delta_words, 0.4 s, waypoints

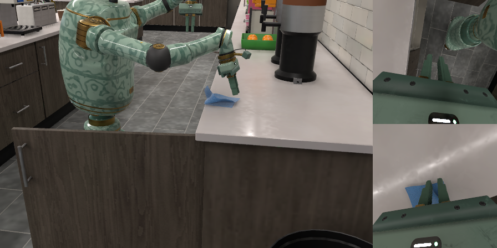R 198 432 1401, 28 95 -12, -35 -1 -94, 14. L 20 259 1860, -4 96 -29, -99 1 15, 14. Camera 1366, 0 38 93, 100 -1 0

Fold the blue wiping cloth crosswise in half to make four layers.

R left 4 down 8 tipaway 1 close 5 L right 0
